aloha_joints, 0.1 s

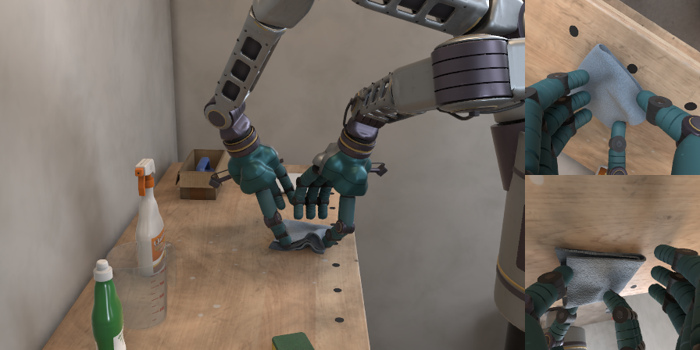R joints 9 63 -62 100 31 48 60, 308 -642 54, -44 8 -89, -59 -78 22, 130, tips 0 -80 232, 37 78 235, 0 77 235, -37 77 234. L joints -25 99 52 99 -112 56 27, 257 -551 56, 5 -38 -92, 30 89 -35, 76, tips 0 55 232, 37 -49 234, 0 -49 235, -37 -49 235. Torso joints 281. Camera 1315 472 699, -61 -72 -33, -76 65 0
[-0.434, 1.726, 0.914, 1.723, -1.961, 0.969, 0.474, 0.37, 0.000, 0.055, 0.232, 0.037, -0.049, 0.234, 0.000, -0.049, 0.235, -0.037, -0.049, 0.235, 0.159, 1.097, -1.077, 1.745, 0.536, 0.845, 1.040, 0.64, 0.000, -0.080, 0.232, 0.037, 0.078, 0.235, 0.000, 0.077, 0.235, -0.037, 0.077, 0.234, 0.281]

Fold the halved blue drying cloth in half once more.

[-0.431, 1.731, 0.911, 1.748, -2.037, 1.002, 0.648, 0.33, 0.000, 0.050, 0.232, 0.037, -0.044, 0.234, 0.000, -0.044, 0.235, -0.037, -0.044, 0.235, 0.157, 1.097, -1.078, 1.746, 0.536, 0.844, 1.040, 0.65, 0.000, -0.081, 0.232, 0.037, 0.078, 0.234, 0.000, 0.078, 0.235, -0.037, 0.078, 0.234, 0.281]
